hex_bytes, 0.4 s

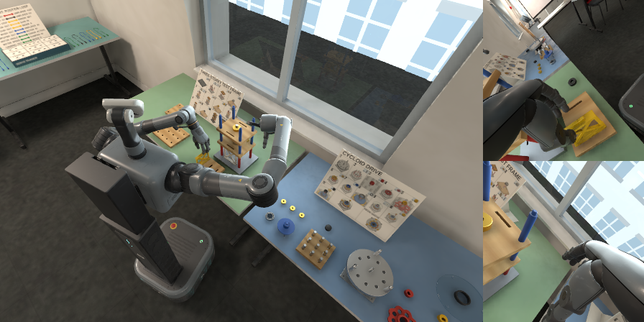R 169 903 885, 0 100 0, 46 0 89, 96, tips 17 -13 122, 29 106 123, 6 107 125, -18 107 121. L -198 1063 944, 0 100 0, -75 0 66, 33, tips 17 -22 123, 26 -71 125, 6 -71 125, -13 -40 67. Base. Camera 1207, 2 78 63, 100 -3 0

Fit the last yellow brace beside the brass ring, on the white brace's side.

8008008008008008000008008008008008008008008008008008008008037FF854800800800A8E800800800800800800800800800800800800800800800
